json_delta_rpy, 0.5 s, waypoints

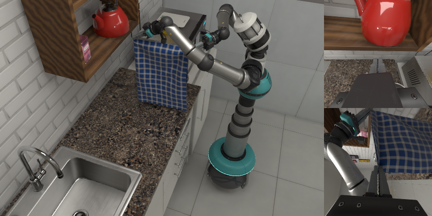R 353 213 1348, 61 77 -17, -10 -14 -98, 3. L 651 240 1385, 82 -10 -56, -1 -99 17, 2. Camera 8 1523 2241, 25 -67 -70, -93 -36 0

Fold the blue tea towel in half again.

{"right": {"position": {"x": -1.2, "y": 1.0, "z": 0.1}, "rotation": {"roll": 0.1, "pitch": 0.2, "yaw": 0.1}, "grip": 0.00}, "left": {"position": {"x": 1.9, "y": 0.8, "z": -0.9}, "rotation": {"roll": 0.0, "pitch": -0.3, "yaw": 0.0}, "grip": 0.06}}
